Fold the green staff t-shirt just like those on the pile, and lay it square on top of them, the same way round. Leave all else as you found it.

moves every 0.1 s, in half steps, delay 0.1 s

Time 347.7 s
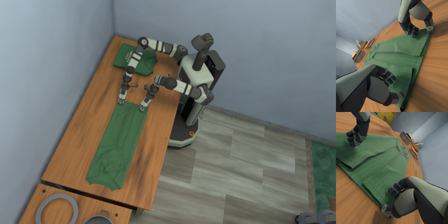C561 R480916491500600500466500406032t512517605i517562606m504562605r490563602e513832570 L520915480500600500561500579033t513483605i518438605m503438605r490437602e559816471

R503518499 L505518508
R504518500 L505518508
R503516502 L503516507
R503512502 L502512504
R503512502m500501500 L503510502
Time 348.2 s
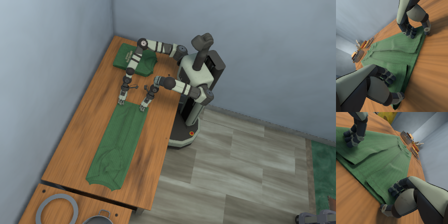C561 R480920491500600499466499406032t512517605i517562606m504561605r490563602e513835569 L520920481500600500561500579033t513483605i518438605m503438605r490437602e558819473

R503510502 L503508499
hold
R503508502i501501500m500502501
L503504499
hold
R503506502
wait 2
Rt500504500i500497501m500498501r500496500 Lt500496500i500504500m500503500r500503500
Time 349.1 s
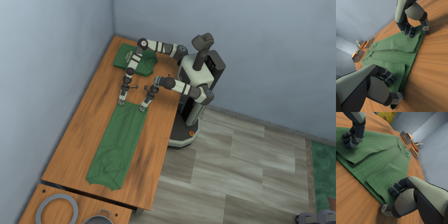C561 R480920491500600499466499406032t512517605i518562605m504562605r490563602e513835569 L520921482499600499561501579033t513483605i518438605m503438605r490437602e558821473

Rt500506499i500496500m500496500r500495500 Lt500494500i500505500m500505500r500505500
Rt500506500i500495500m500495500r500495500 Li500505500r500505500
Rt500505500i500494500m500495500r500495500 Lt500494500i500506500m500505500r500505500
Rm500495500r500495500 Lt500495500i500506500m500505500r500505500
Rt500504500i500494500m500495500r500495500 Lt500495500i500506500m500505500r500505500
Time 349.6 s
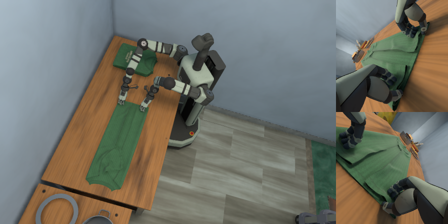C561 R480920490500600499466499406021t513523605i518558606m504557605r490556602e513835569 L520921481499600499561501579021t513477605i518443606m503443605r490444602e558821473

Rt500505500i500493500m500495500r500495500 Lt499494500i500507500m500505500r500505500
Rt500505500i500493500m500495500r500495500 Lt499494500i500507500m500505500r500505500
Rt500505500i500492499m500495500r500495500 Lt500494499i500508499m500505500r500505500
Rt500506500i500491499m500494500r500494500 Lt500493499i500509499m500506500r500505500
Rt500506500i500492499m500495500r500494500 Lt500493499i500503499m500506499r500505500
